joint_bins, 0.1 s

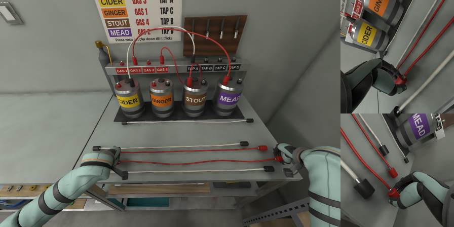R joints 11 23 28 121 54 -108 18, 438 -481 25, 0 -25 -97, 100 -1 1, 18, tips 12 24 104, 18 54 105, 3 55 105. L joints 24 43 -29 132 50 -121 86, 437 209 25, 1 25 -97, -100 -2 -1, 17, tips 13 -23 104, 17 -53 105, 4 -52 105. Torso joints 176. Base. Head 0 32. Camera 193 -39 539, 72 2 -70, 0 -100 -3

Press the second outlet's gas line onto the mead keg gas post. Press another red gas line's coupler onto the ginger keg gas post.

133 127 131 133 135 115 137 10 128 128 128 128 128 128 128 128 128 129 124 135 133 135 117 133 8 128 128 128 128 128 128 128 128 128 127 128 128 128 128 128
